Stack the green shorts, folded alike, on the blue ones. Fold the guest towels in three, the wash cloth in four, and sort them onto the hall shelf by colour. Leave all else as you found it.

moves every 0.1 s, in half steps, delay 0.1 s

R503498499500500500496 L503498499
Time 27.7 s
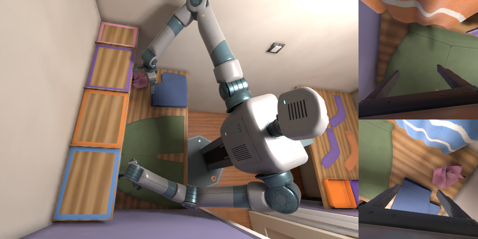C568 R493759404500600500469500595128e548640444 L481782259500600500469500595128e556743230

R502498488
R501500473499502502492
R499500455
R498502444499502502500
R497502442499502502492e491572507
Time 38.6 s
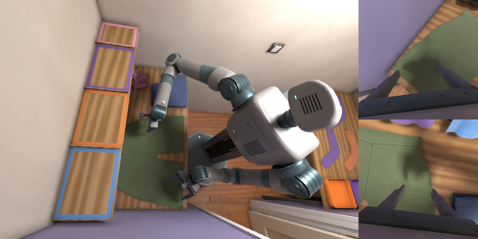C568 R495789341479598505504496600090e532719421 L541789238465588469435500576128e640770256

R500480392496492511500e464544415
R498476397496494511500e465536418
R498474404496492511500e466528422
R499472413496492511500e469522425
R500472422498494512500e472516431
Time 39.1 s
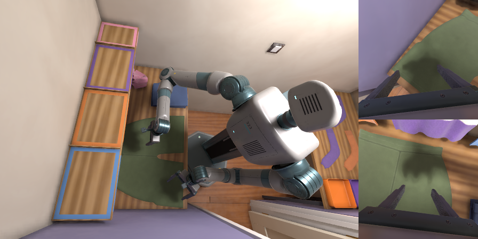C568 R494785317471596501498499600090e524729402 L541789237464588469435500576128e640770256

R501472430499494510500e473512438
R500472439497494509500e477508445
R501476449497496508500e482506455
R501480460498496506500e485502465
R503486473501498504500e488500473
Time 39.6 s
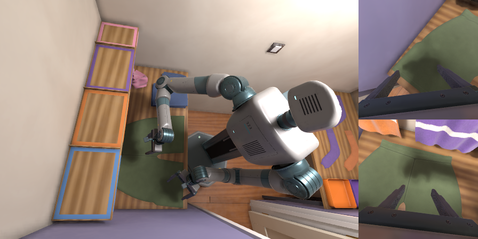C568 R494780303464593498494500600090e518732388 L541789238464588469435500576128e640770256

R502490484
R503494492499500502500
hold
hold
R503496499
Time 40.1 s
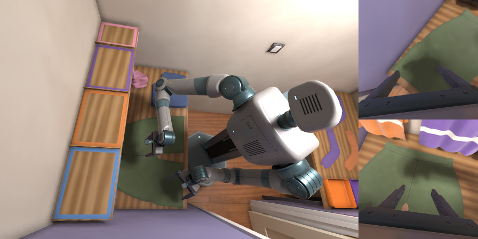C568 R494778300463593498494500600090e517732385 L541789238464588469435500576128e640770256

R503490499e500492500 L503490499e498492499
R503474499e500476500 L503474499e498476499
R503454499e498458499 L503454499e496460501
R503442499e497450497 L504442501e494450500
R503438499e497448497 L504438501e494448500
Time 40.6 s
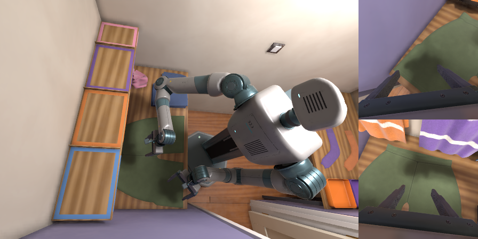C568 R494774300463593497494500600090e517728385 L541785237464588469435500576128e640767256

R503444499e499448497 L502444501e496448501
R503456499e502450501 L503456499e503450499
R503474499e504466501 L503476499e503464499
hold
hold
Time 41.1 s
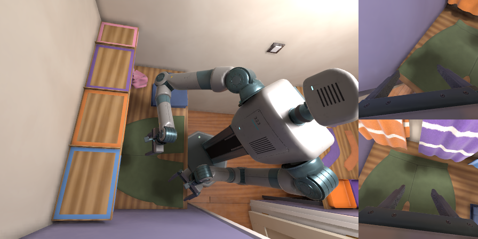C568 R494763300463593498494500600090e517717384 L541774238464588469435500576128e640755256

hold
hold
R496504488499500502503 L503496497499500502496
R488514473501500504493 L506498496499500502487
R477526452500502506500 L510500491499498502500
R470536436501504509490 L511504487499498502491
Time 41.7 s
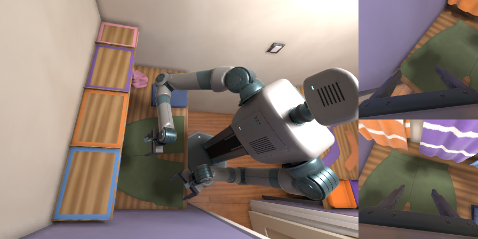C568 R493765298462592497494500600088e517718383 L542774237464588469435500576115e641755256

R461538429500504511500 L510506482497498501500
R458538428500502511496 L509508482497498503492
R454536433499502510500 L509510482
R452538438498504512495e497510442 L510512482499498504491
R450536444498504512500 L510516482499498504500
